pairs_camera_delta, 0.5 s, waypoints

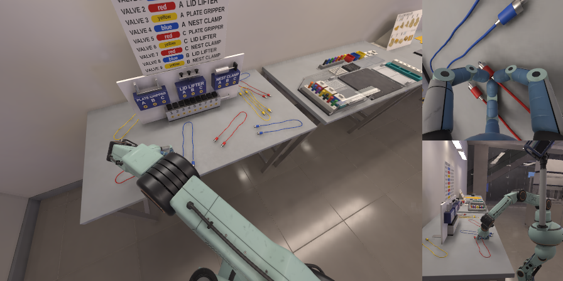R -216 79 745, 52 14 84, -65 70 28, 8, tips 0 -15 131, 10 5 132, -9 4 132. Base. Head 19 57. Camera 673, 0 -55 -84

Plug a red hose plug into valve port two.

position x=+0 y=-2 z=-2 rotation rx=-0.1 ry=+0.0 rz=+0.0 grip=-8 thumb thumb_x=+0 thumb_y=+3 thumb_z=-1 index index_x=-4 index_y=-1 index_z=-2 middle middle_x=+3 middle_y=-1 middle_z=-2
